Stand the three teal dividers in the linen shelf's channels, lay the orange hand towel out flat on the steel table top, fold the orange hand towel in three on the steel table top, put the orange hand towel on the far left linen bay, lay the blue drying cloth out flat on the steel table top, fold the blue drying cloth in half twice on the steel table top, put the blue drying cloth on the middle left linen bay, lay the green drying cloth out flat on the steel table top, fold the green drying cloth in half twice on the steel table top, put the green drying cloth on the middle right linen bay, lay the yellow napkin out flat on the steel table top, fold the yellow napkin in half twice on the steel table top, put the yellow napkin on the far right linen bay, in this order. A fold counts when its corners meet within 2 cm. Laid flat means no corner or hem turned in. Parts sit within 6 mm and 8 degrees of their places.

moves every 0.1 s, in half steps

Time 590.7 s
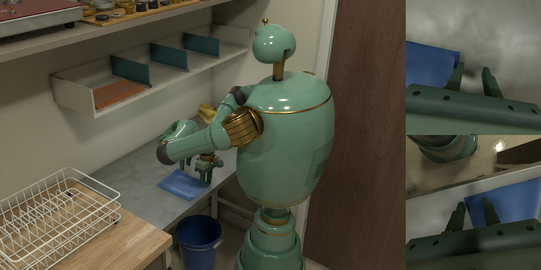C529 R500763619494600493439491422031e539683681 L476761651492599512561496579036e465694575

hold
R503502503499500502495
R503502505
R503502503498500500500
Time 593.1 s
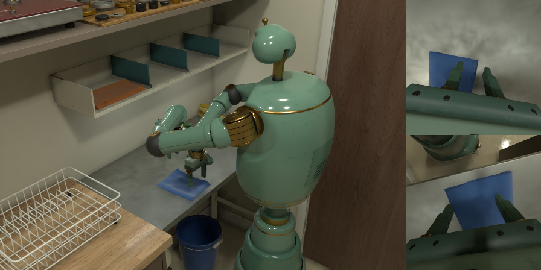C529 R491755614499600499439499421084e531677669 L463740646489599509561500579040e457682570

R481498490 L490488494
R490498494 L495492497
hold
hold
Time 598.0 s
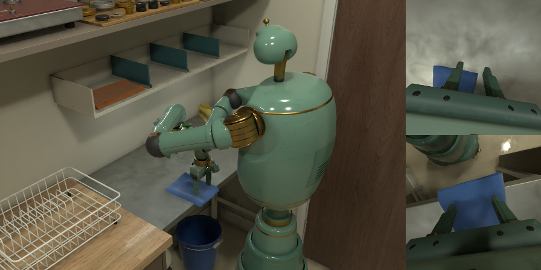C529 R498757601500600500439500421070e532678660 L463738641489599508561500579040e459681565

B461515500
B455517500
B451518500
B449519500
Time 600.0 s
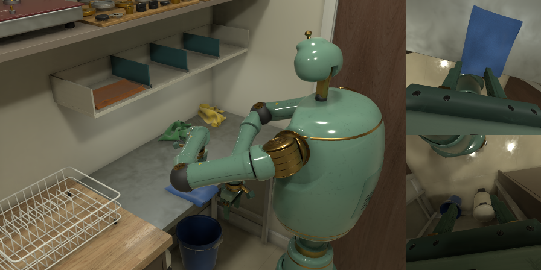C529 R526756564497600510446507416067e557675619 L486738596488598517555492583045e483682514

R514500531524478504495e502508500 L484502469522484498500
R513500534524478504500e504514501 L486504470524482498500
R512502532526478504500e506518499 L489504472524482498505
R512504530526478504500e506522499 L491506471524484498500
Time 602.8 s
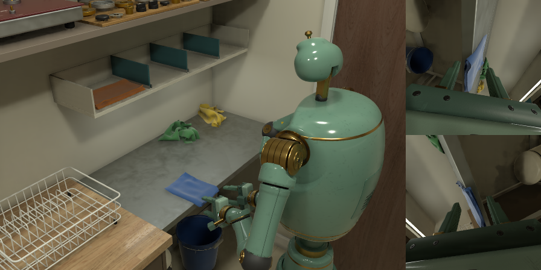C529 R520764603421526556514596475053e571701625 L499760581438526574488404524052e538725471

R479504514519482503500e503502503 L507522519518486499500
R484502510515486502500e503500505 L504516517515490500500
R487500507511490501500e501500504 L505510513510492499500
L504504507506496499500
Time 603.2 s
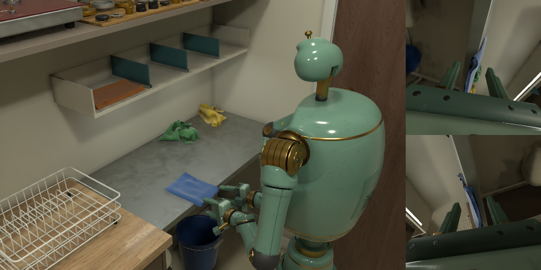C529 R516765605415517550514598489053e572701625 L500764584432518571486402511052e544729478

R498500500502498500500
hold
L500500500
R500498500
R497498503 L497498503
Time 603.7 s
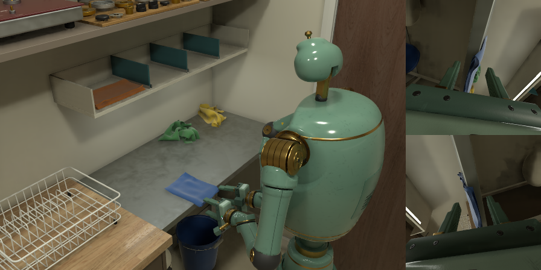C529 R516765605415517549514598490053e571701625 L500764585432517571486402511052e545729478

R493498506e506500507 L493498506
R488498511e506500509 L488498509
R485498514e502498510 L485498512
R481496515e500496508 L481498515
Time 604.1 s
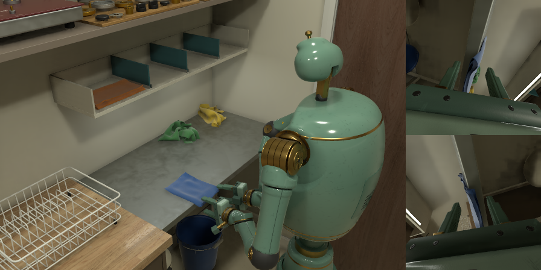C529 R513764607415517549514598490053e572701627 L497764587432517571486402510052e543730480

R479496516e500494506 L479498516
R481498515e500494506 L481498515
R485498512e501498506 L483498513
R488500509e503500505 L488500509
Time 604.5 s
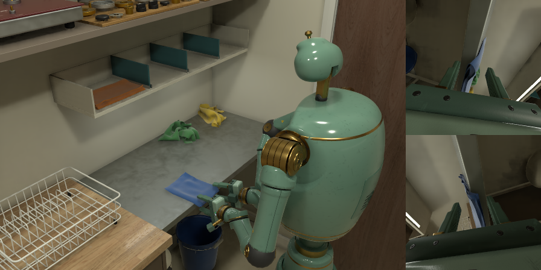C529 R509764611415517549514598490053e572700628 L493764590432517571486402511052e541730483

R492500508e503502505 L492498508
R497500505
hold
hold
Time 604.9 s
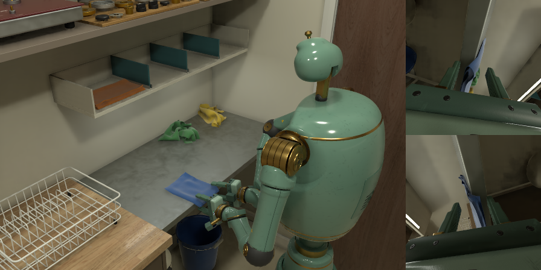C529 R508764612415517549514598490053e572700629 L492764591432517571486402511052e540730484

L500500500
R500500500500500500503
R500498500 L500496500
R501494498500500500493e508504508 L502494500500500500497
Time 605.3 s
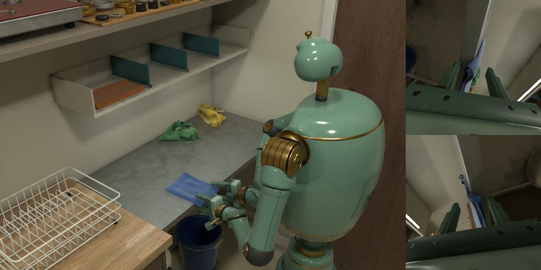C529 R508764612415517549514598490056e572700629 L492763591432517571486402511051e540730484

R502490500e511504512 L502490500500500500507
R500488502500500500491e509502512 L500488500
R498484500e507500513 L498486500
R500484500500500500497e508500515 L498484500500500500495
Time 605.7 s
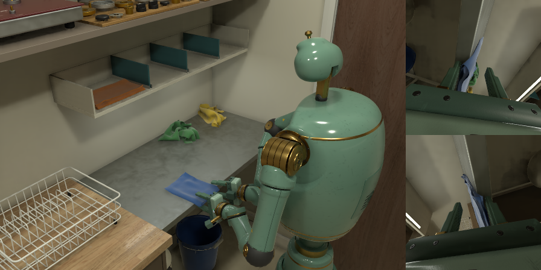C529 R508761612415518549514598490044e575700632 L492761591432517571486402511049e540730484

R500482500498500500500e508498515 L498484500
R500484502498500499500e506494517 L500484500497500497494
R499486502497500495500e504492517 L499486502495500495500
R499490502494500493496e506492517 L499490502494500493500
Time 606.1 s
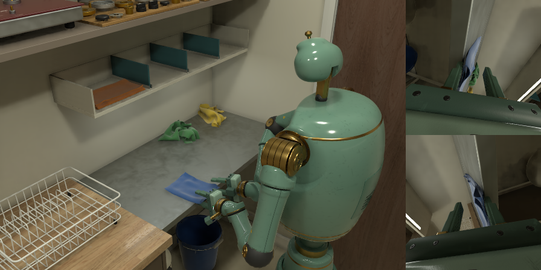C529 R508758612415521549517598487040e576699635 L491758591432521571483402513041e539730483

R498492500e507496513 L499490502497500495500
R498494500498500499500e506500509 L500492502497500497500
Re504500507
L502498500500500500503
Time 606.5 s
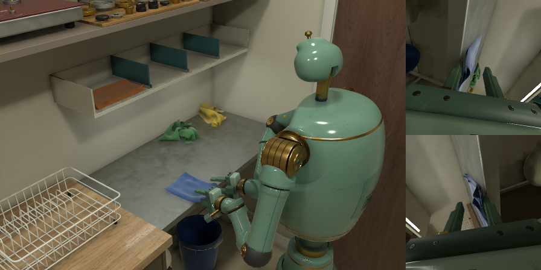C529 R507757612416524548519597485040e577699637 L491757592433524570481403515041e538730483

R500498500500500500500
L500500500500500500495
L500500500
hold
hold
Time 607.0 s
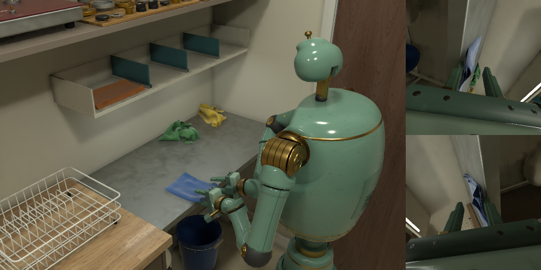C529 R507757612416524548519597485040e577699637 L491757592433524570481403515039e538730483

hold
R502500500500500498492 L500500500500500498492
R500502498497500497482e507504504 L500502500499500496482
R500504500497500497500 L500504500497500497500
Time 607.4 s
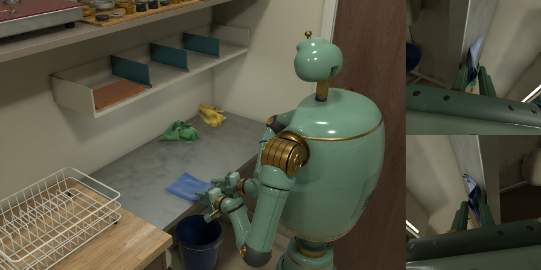C529 R507757612416526548520597484022e578699638 L491757592433526570479403516021e538730483

R502508500497500497490 L502506500497500497490
R501510498 L502508500
R501510498500500498494 L500508498500500500494
R501508498500500500494 L501508498500500500494
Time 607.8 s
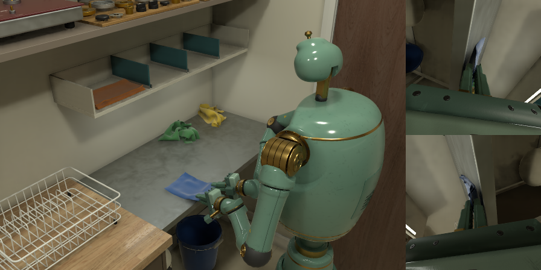C529 R507759612417527548522596483005e578700638 L491759591434527570478404517006e538730483

R501508498 L503508497
hold
R502500500
L500500500
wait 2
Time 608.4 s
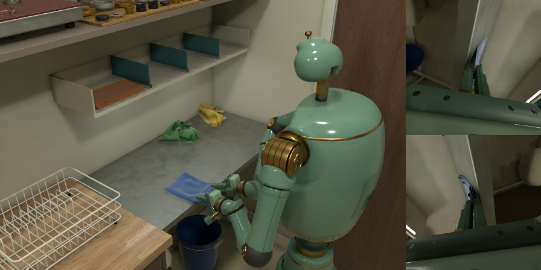C529 R508760612416527548521596483005e578701637 L492760591434527570478404517006e539730483

R499494502500500498500 L498494500
R495486503499500496500 L497488503498500499500
R493480506497500495500 L493480506497500495500
R492476508495500495500 L491472506496500493500
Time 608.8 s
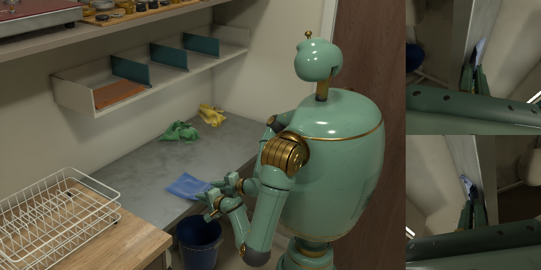C529 R507758612417529547523596482005e578698639 L491759592434529569477404518006e537729483

R490470509495500495500 L487468507495500495500
R490468509497500495500e492466518 L488466509495500495500
R490464509497500495500 L488464511497500495500
R489464507497500497500 L490464509497500495500
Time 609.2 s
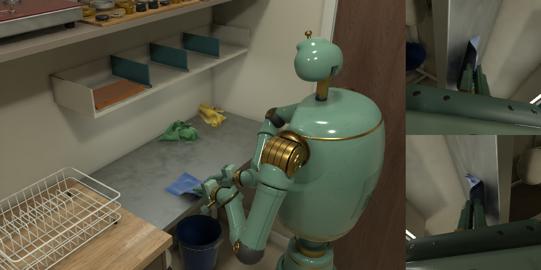C529 R504751614418534546527594479005e576692643 L488751594436534568472406521006e532728484

R489464507497500497500 L490464509
R488464509497500497500 L490464509497500497500
R488464509497500497500 L490462509
R487464507e493468512 L490464509497500497500
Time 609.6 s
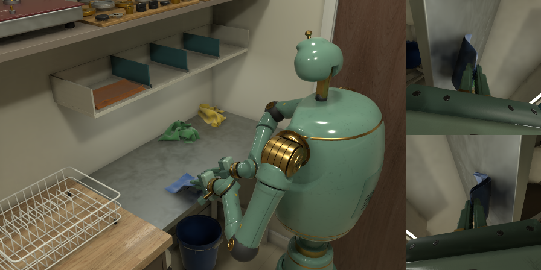C529 R502743616419538545530593477005e576686646 L486743596437537568470407523006e528727486

R489464507498500499500 L490466509
R493468506497500497500 L492468508499500496500
R495476505 L495474505
R495482503 L497482503498500499500
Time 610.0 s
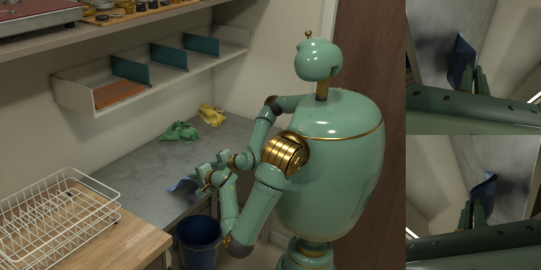C529 R500737618420540545532592475005e575681649 L484736597437540567468408524006e525727489

hold
R500496500
hold
hold
R500486502500500498500 L500486500
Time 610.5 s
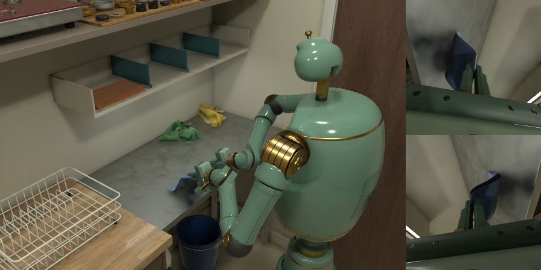C529 R500735618420540545532592475005e575680649 L484735597438540567468409525006e525726490

R499472504 L499470502500500498500
R495456505497500497500e499466513 L496454507499500496500
R494444508497500497500e498456515 L494444510497500497500
R496434509497500497500e503452518 L492432510497500497500
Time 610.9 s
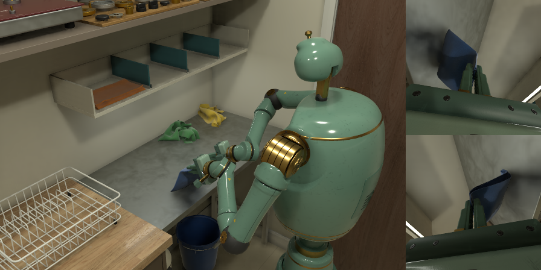C529 R499727619421542544534591474005e575673652 L483726599438542567466410526006e522726494

R497428511497500495500e507450521 L494424510497498495500
R498424509497500495500e509448518 L501422510497498495500
R501422506497500497500e508448515 L504424509497500497500
R501420506500500500500e509452512 L506420507500500500500
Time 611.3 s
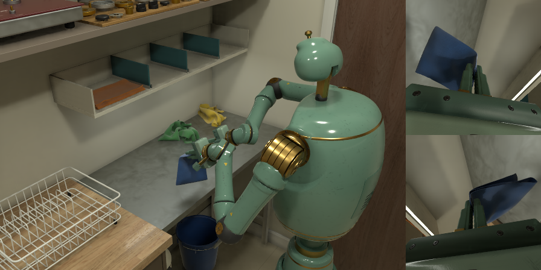C529 R498713621422546543537589472005e577662656 L482712601439545565463411528006e519725505

R502422508503502503500e509458512 L505418505503500503500
R506422509504502507500e511458512 L505418505503500505500
R509420510504500507500 L506420507504500507500
R509418512505500505500 L509422510506500507500
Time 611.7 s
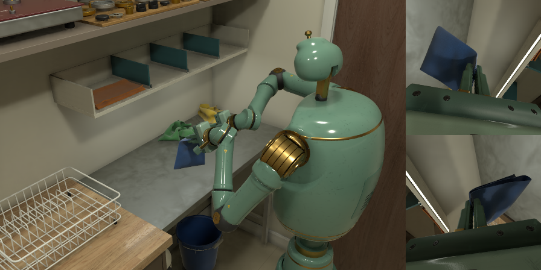C529 R499693623420542544533591474005e580653659 L483692602438542566467409526006e517722516

R509418512505500505500 L513420509505500505500
R509420510506500507500 L511418510503498505500
R509422512506500507500e518454506 L509420510504498507500
R509420512503500505500 L509422510506500507500
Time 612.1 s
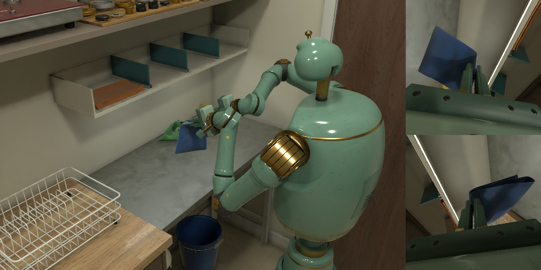C529 R501678625419537545530593477005e584643661 L485677604436538567470408523006e517718531

R511418512503500505500 L509420510505500505500
R510420508506502507500 L509418510505500505500
R510420508506502507500 L507420511506500507500
R506418507506500507500 L504418509506500507500
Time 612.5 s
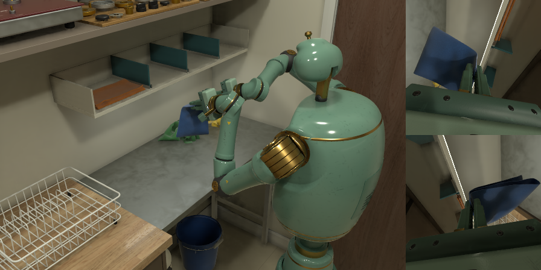C529 R504659628417532547525595481005e589634662 L487658607435532569475405519006e517709546

R506418507506500507500 L506418509506498507500
R506420509506500507500e524460498 L508420508506498507500
R509420510506500507500 L510420508506500509500
R509418510506500509500 L510420508506500509500e492442533
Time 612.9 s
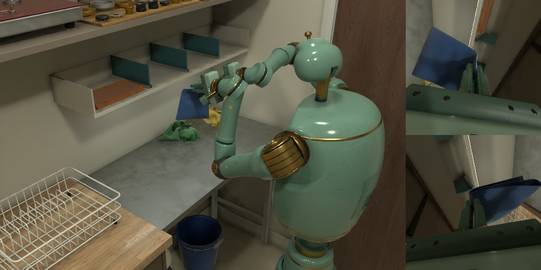C529 R505641630416525548521597485005e594626661 L489641609433526570479403516006e517697558

R508418508506500509500 L509420510506500509500e479436524
R509418510506500509500 L508422508506500509500e471436518
R507420511506500507500 L510422506506500509500e477436516
R507426511504500507500 L510426506506500507500e475436508
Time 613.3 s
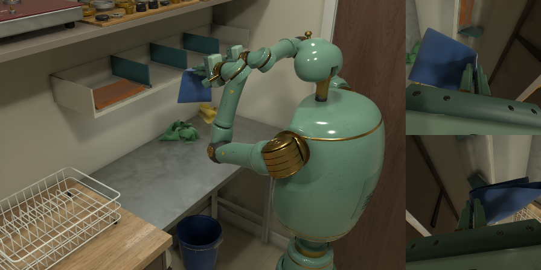C529 R506624632415519549515598489005e599620661 L490624611432519571485402512006e513683563

R510434508504500507500 L510434506506500507500e474442505
R508450506505500505500 L505450505505500505500e483458504
R503466503503500503500 L503464505505500503500
R500480502 L503480503
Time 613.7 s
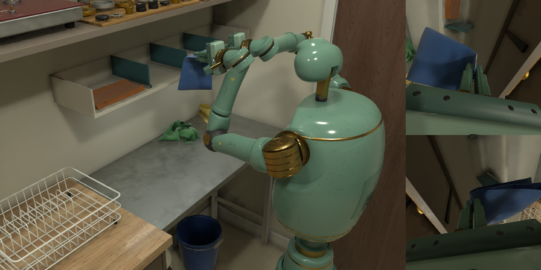C529 R508613634414514549511599491005e601617660 L492612613431514571488401509006e509673564

R502492500500500502500 L502492500
L501498498500500502500
hold
R500500500
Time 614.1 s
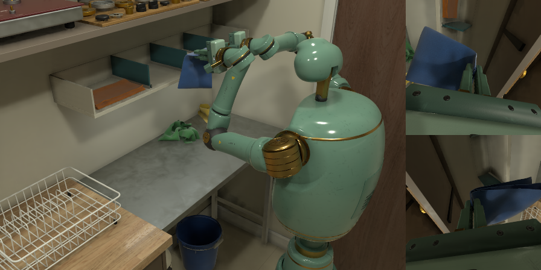C529 R508612634414514549511599491005e602617660 L492611613431514571489401508006e509673564

L500500500
hold
hold
hold
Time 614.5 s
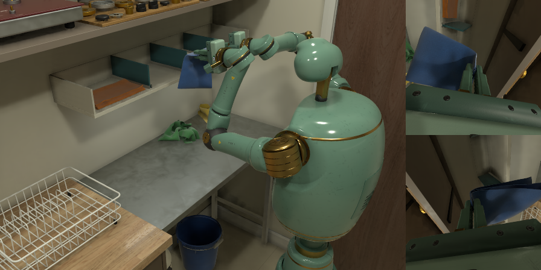C529 R508612634414514549511599491005e602617660 L492611613431513571489401508006e509673564

B501500500
B504499500
B508498500
B511497500
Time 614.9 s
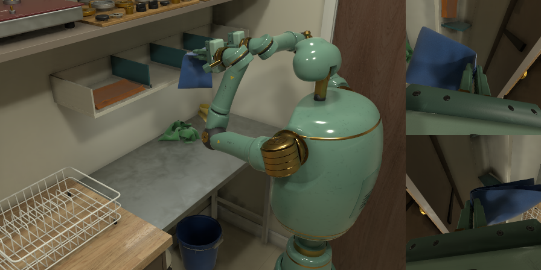C529 R506612635414513549511599491005e600617662 L490611614431513571489401508006e508673565

B514496500
B517495500
B519494500
B522494500
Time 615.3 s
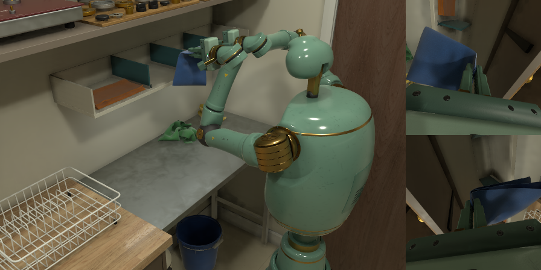C529 R502612642414513549511599491005e596617668 L486611621431513571489401508006e504673571

B524493500
B525493500
B526493500
B527492500
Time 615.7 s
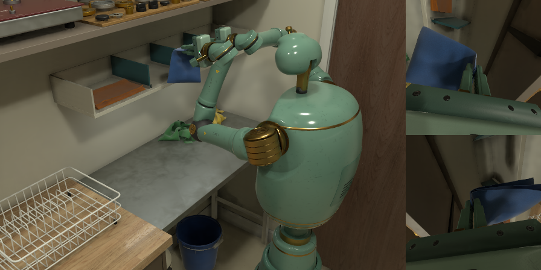C529 R495612651414514549511599491005e590617677 L479612630431514571489401508006e497673580

B528492500
B528492500
B527492500
B527492500
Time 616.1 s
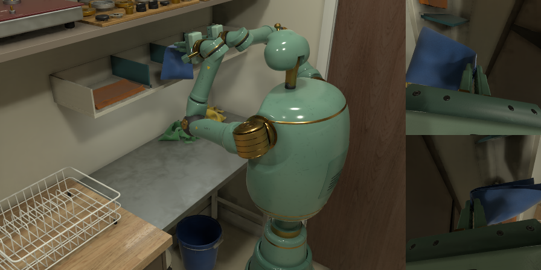C529 R487612662414514549511599491005e582617687 L471612641431514571489401508006e490673590

B527493500
B525494501
B523494501
B521494500
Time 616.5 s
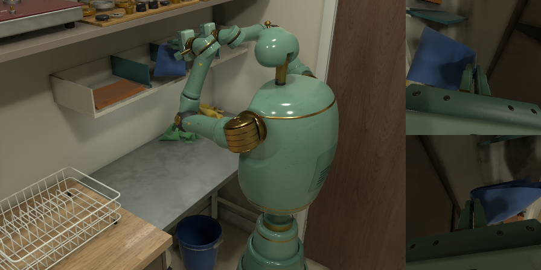C529 R480612670414514549511599491005e575617696 L464612649431514571489401508006e483673599

B519494500
B516495500
B514496500
B511497500
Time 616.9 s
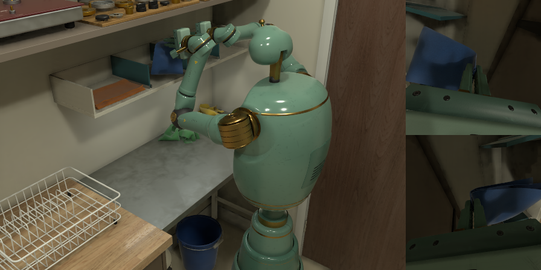C529 R476612676414514549511599491005e571617702 L460612655431514571489401508006e478673605

B508498500
B505499500
hold
hold
